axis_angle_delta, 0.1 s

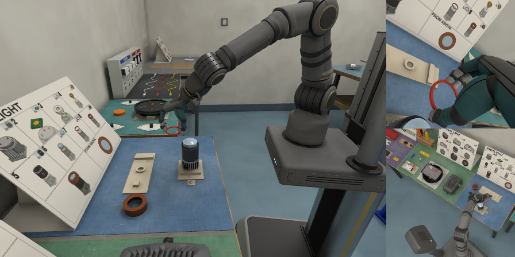R 510 178 964, 1 -4 -100, 95 -30 2, 46, tips 13 10 105, 18 68 106, 4 69 105. Base. Camera 377 730 1256, 12 -88 -45, -99 -13 0

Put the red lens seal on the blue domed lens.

position: -4.5 1.1 -0.3; rotation: -0.11 0.06 0.99 8.0; gripper: 3.1; thumb: 0.1 0.7 0.0; index: 0.0 -0.4 0.0; middle: -0.1 -0.3 0.0
base: 0.0 0.0 0.0
